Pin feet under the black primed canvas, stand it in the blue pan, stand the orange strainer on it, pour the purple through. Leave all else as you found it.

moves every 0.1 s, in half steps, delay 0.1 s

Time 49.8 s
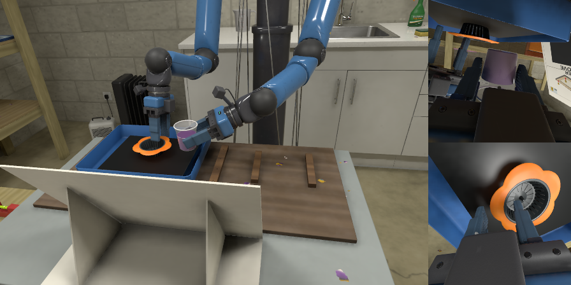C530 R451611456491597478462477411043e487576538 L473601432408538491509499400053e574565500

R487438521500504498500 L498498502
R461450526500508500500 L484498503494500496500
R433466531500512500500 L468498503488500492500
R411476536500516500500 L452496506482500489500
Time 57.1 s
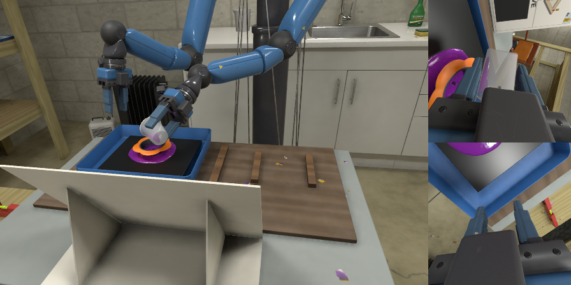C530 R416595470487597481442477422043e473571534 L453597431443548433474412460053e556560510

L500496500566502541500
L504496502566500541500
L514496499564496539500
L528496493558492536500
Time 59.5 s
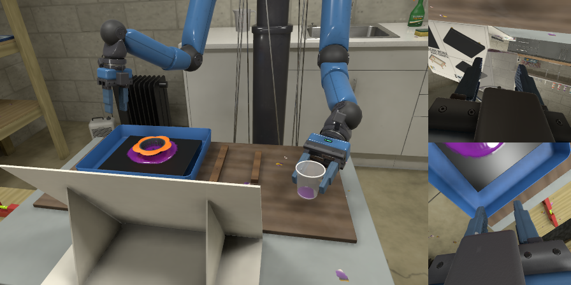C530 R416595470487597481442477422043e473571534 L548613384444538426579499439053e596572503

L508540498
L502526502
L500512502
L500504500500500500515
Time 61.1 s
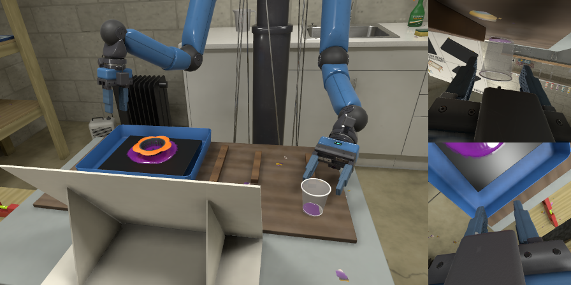C530 R416594470487597481442477422043e473571534 L558615394445538425580499440068e600576517

L521436529
L515444521
L506460512
L502478504
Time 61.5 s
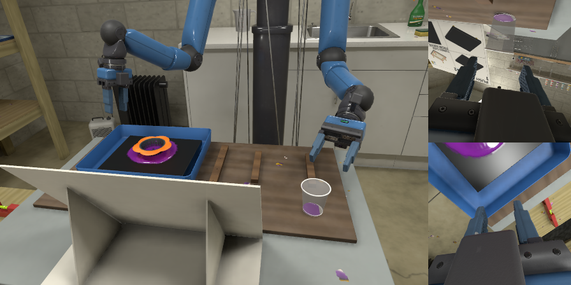C530 R416594470487597481442477422043e473571534 L562603400445538425580499441068e601578524

hold
hold
hold
hold
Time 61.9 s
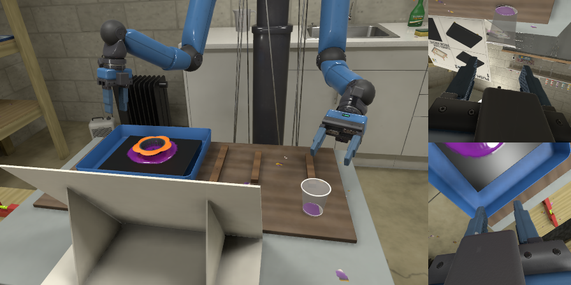C530 R416595470487597481442477422043e473571534 L562601400445538425580499440068e601578524

hold
hold
hold
hold
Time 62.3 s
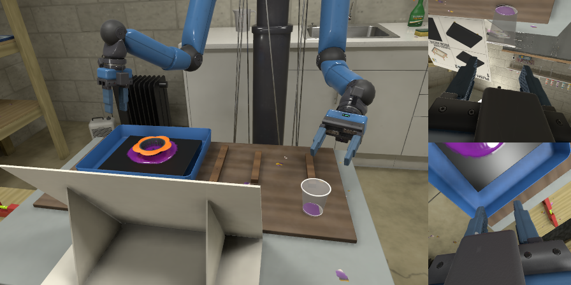C530 R416595470487597481442477422043e473571534 L562601400445538425580499440068e601578524

hold
hold
hold
hold
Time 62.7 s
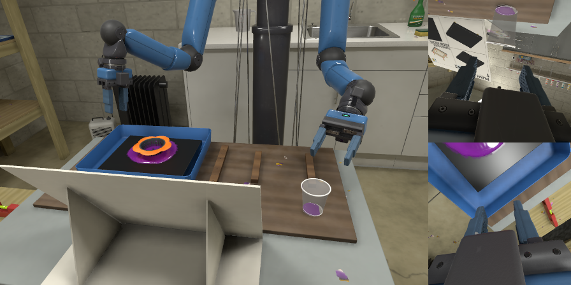C530 R416595470487597481442477422043e473571534 L562601400445538425580499440068e601578524

hold
hold
hold
hold
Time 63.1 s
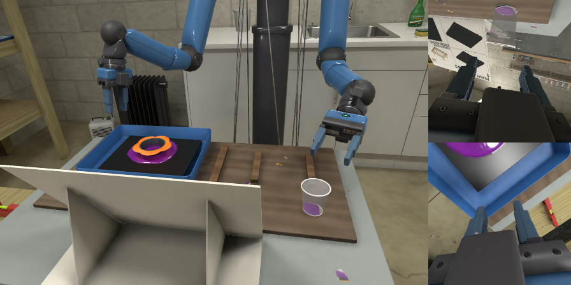C530 R416595470487597481442477422043e473571534 L562601400445538425580499440068e601578524

done
